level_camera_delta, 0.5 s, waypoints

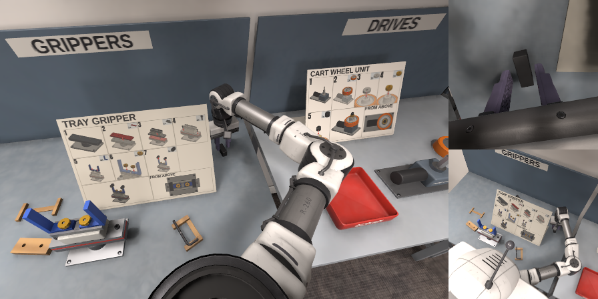R -6 583 557, 0 100 0, -91 0 -41, 32. Base. Camera 624, 0 74 68, 100 0 0

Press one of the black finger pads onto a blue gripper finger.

R499526500500500500499 B500500500
